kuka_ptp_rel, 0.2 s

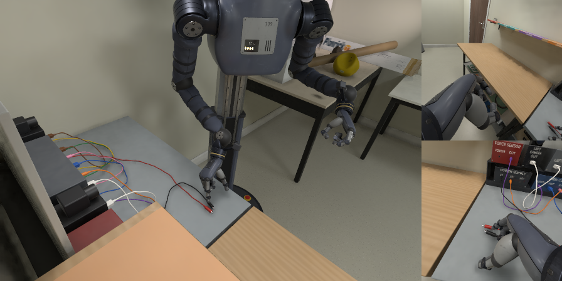R joints -31 3 -24 100 -57 -52 123, 311 -152 40, 42 23 -88, 44 -90 -2, 55, tips 15 -2 125, 15 92 127, 6 44 74, -10 40 66, -21 39 59. L joints -39 17 23 130 69 -51 13, 336 240 268, 19 -74 -64, -97 -25 0, 11, tips 18 -29 107, 17 -65 108, 6 -43 74, -10 -40 66, -21 -39 59. Torso joints 881. Base. Camera 952 -365 786, -78 21 -59, 22 97 6

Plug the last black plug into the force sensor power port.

R: PTP_REL {A1 1.32, A2 1.54, A3 -0.48, A4 -1.64, A5 -0.11, A6 -0.11, A7 3.18}
R: GRIP(44.7)
R: SET_thumb({thumb_x 0.0, thumb_y 5.2, thumb_z -6.4})
L: PTP_REL {A1 0.02, A2 -0.03, A3 -0.05, A4 0.05, A5 -0.12, A6 -0.02, A7 0.07}
L: GRIP(10.9)
